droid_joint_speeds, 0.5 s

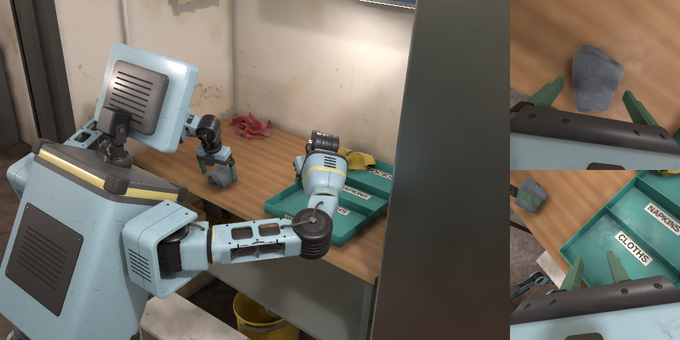R joints 121 50 -73 85 -78 76 -20, 629 -253 138, 32 47 -83, 82 -57 -1, 43. L joints 133 22 -102 85 -94 80 78, 613 106 43, 28 7 -96, 24 -97 0, 108. Torso joints 367. Base. Camera -620 -1073 969, 68 56 -47, 63 -77 0

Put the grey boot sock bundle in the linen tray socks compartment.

[0.01, 0.00, 0.00, 0.00, 0.00, 0.01, 0.00, 0.61, -0.04, -0.02, -0.08, -0.06, -0.02, -0.10, -0.02, 0.02, -0.003, 0.000, 0.000, 0.000]
